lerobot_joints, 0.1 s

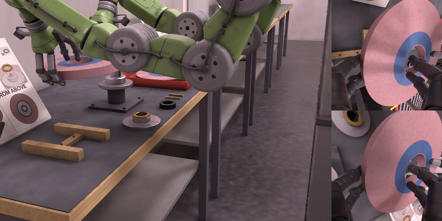R joints 2 23 63 35 146 160 36, 602 -81 208, 0 53 -85, 0 85 53, 79, tips 19 -47 147, 18 48 147, -18 48 147, -18 -48 147. L joints 2 23 64 34 148 158 -143, 603 85 207, 0 -53 -85, 1 -85 53, 81, tips 18 48 147, 18 -49 146, -18 -48 147, -18 48 147. Torso joints 693. Base. Camera -49 953 439, 35 -88 -33, -93 -37 -2
{"right_j1.pos": 1.9, "right_j2.pos": 22.9, "right_j3.pos": 62.9, "right_j4.pos": 35.4, "right_j5.pos": 146.1, "right_j6.pos": 159.7, "right_j7.pos": 35.9, "right_grip.pos": 63, "right_thumb_x.pos": 18.8, "right_thumb_y.pos": -47.5, "right_thumb_z.pos": 146.6, "right_index_x.pos": 18.4, "right_index_y.pos": 47.7, "right_index_z.pos": 146.6, "right_middle_x.pos": -18.4, "right_middle_y.pos": 47.7, "right_middle_z.pos": 146.6, "right_ring_x.pos": -18.4, "right_ring_y.pos": -47.6, "right_ring_z.pos": 146.5, "left_j1.pos": 2.2, "left_j2.pos": 22.9, "left_j3.pos": 63.8, "left_j4.pos": 33.7, "left_j5.pos": 147.6, "left_j6.pos": 157.8, "left_j7.pos": -142.9, "left_grip.pos": 64, "left_thumb_x.pos": 18.4, "left_thumb_y.pos": 48.0, "left_thumb_z.pos": 147.0, "left_index_x.pos": 18.4, "left_index_y.pos": -48.6, "left_index_z.pos": 146.5, "left_middle_x.pos": -18.4, "left_middle_y.pos": -48.0, "left_middle_z.pos": 146.6, "left_ring_x.pos": -18.4, "left_ring_y.pos": 47.9, "left_ring_z.pos": 146.7, "t1.pos": 693.1, "forward.pos": 0.0, "left.pos": 0.0, "turn_left.pos": 0.0}

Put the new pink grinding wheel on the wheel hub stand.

{"right_j1.pos": 1.5, "right_j2.pos": 22.7, "right_j3.pos": 63.8, "right_j4.pos": 35.4, "right_j5.pos": 145.7, "right_j6.pos": 160.3, "right_j7.pos": 36.1, "right_grip.pos": 51, "right_thumb_x.pos": 18.7, "right_thumb_y.pos": -30.5, "right_thumb_z.pos": 144.9, "right_index_x.pos": 18.4, "right_index_y.pos": 48.1, "right_index_z.pos": 146.6, "right_middle_x.pos": -18.4, "right_middle_y.pos": 48.1, "right_middle_z.pos": 146.6, "right_ring_x.pos": -18.4, "right_ring_y.pos": -41.9, "right_ring_z.pos": 146.2, "left_j1.pos": 1.7, "left_j2.pos": 22.7, "left_j3.pos": 64.9, "left_j4.pos": 33.5, "left_j5.pos": 147.2, "left_j6.pos": 158.5, "left_j7.pos": -143.0, "left_grip.pos": 52, "left_thumb_x.pos": 18.4, "left_thumb_y.pos": 47.9, "left_thumb_z.pos": 147.0, "left_index_x.pos": 18.4, "left_index_y.pos": -27.4, "left_index_z.pos": 145.4, "left_middle_x.pos": -18.4, "left_middle_y.pos": -38.7, "left_middle_z.pos": 146.5, "left_ring_x.pos": -18.4, "left_ring_y.pos": 47.4, "left_ring_z.pos": 146.8, "t1.pos": 693.8, "forward.pos": 0.0, "left.pos": -9.2, "turn_left.pos": 0.0}
